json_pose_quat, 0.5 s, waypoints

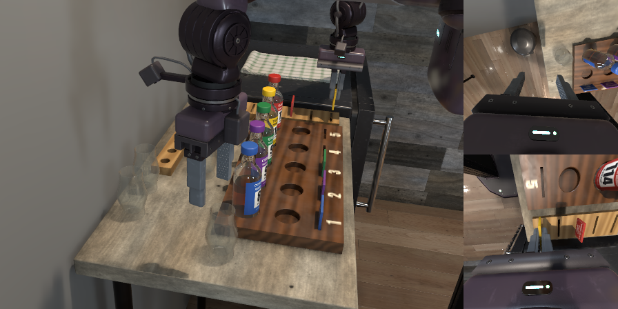R 295 -294 958, 0 0 -100, 100 0 0, 4. L 473 352 1057, 0 0 -100, -27 -96 0, 66. Base. Camera 351 894 1414, 15 -86 -49, -98 -19 4
{"right": {"position": [0.295, -0.294, 0.958], "rotation": [0.003, 0.708, 0.707, 0.000], "gripper": 0.004}, "left": {"position": [0.473, 0.352, 1.057], "rotation": [0.000, 0.991, -0.135, 0.001], "gripper": 0.066}, "base": [0.000, 0.000, 0.000]}

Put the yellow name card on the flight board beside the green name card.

{"right": {"position": [0.305, -0.130, 0.958], "rotation": [0.002, 0.707, 0.707, 0.001], "gripper": 0.000}, "left": {"position": [0.473, 0.353, 1.056], "rotation": [0.001, 0.991, -0.135, 0.001]}}
